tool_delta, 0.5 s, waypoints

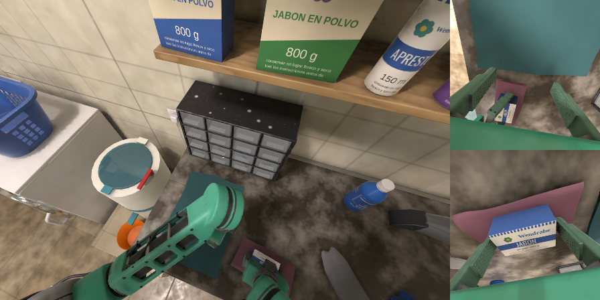R 125 714 5, 16 94 30, -88 0 47, 104. L -8 624 106, 0 100 0, 48 0 88, 101. Base. Camera 747, 0 85 53, 100 0 0

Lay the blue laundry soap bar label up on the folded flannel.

R479488433500500500500 L500500500 B500500500
